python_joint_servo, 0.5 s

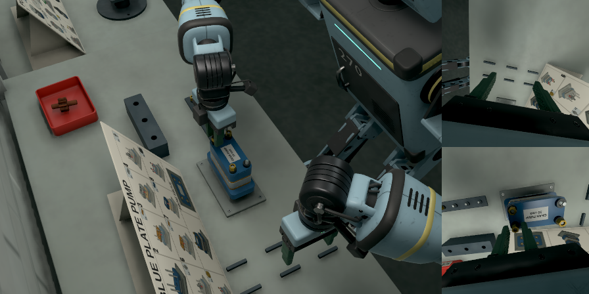R joints 122 16 -94 90 -82 89 -112, 497 -31 147, 0 0 -100, -10 100 0, 25. L joints 120 60 -82 106 97 -102 -42, 473 324 198, 0 0 -100, 100 1 0, 78. Torso joints 430. Base. Camera 775 598 992, -26 -55 -79, -90 44 -1
right.servo_j([2.131, 0.287, -1.633, 1.579, -1.438, 1.546, -1.954])
right.gripper.move(0.025)
left.servo_j([2.099, 1.041, -1.431, 1.853, 1.690, -1.782, -0.732])
left.gripper.move(0.078)
torso.move(0.430)
base.move(0.000, 0.000, 0.000)

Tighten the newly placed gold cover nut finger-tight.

right.servo_j([2.112, 0.289, -1.601, 1.580, -1.456, 1.569, -2.610])
right.gripper.move(0.000)
left.servo_j([2.101, 1.042, -1.430, 1.854, 1.691, -1.784, -0.731])
